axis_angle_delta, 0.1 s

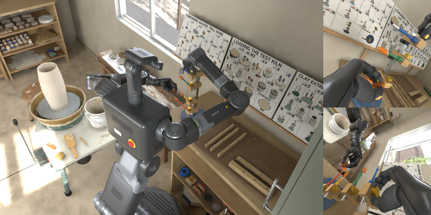R 463 49 391, 45 -9 -89, 19 98 -1, 19, tips 15 31 124, 24 65 125, 6 65 125, -10 41 58, -22 41 52. L 434 163 206, -13 -94 -31, -97 19 -14, 8, tips 15 -35 124, 24 -57 126, 6 -59 125, -10 -42 57, -22 -41 52. Base. Camera -620 -736 1315, 54 51 -67, 69 -73 0

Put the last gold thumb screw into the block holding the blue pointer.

right position: 0.1 0.0 0.0; rotation: 0.00 0.00 -1.00 21.5; gripper: 0.3; thumb: 0.2 0.7 -0.2; index: -0.1 -0.4 -0.1; middle: 0.0 -0.3 -0.1; ring: 0.0 0.0 0.0; little: 0.0 0.1 -0.1
left position: 0.0 0.0 0.0; rotation: 0.88 -0.48 0.04 0.1; gripper: 0.0; thumb: 0.2 -0.9 -0.3; index: -0.1 0.6 -0.2; middle: 0.0 0.4 -0.2; ring: 0.0 0.0 0.1; little: 0.0 0.0 0.0
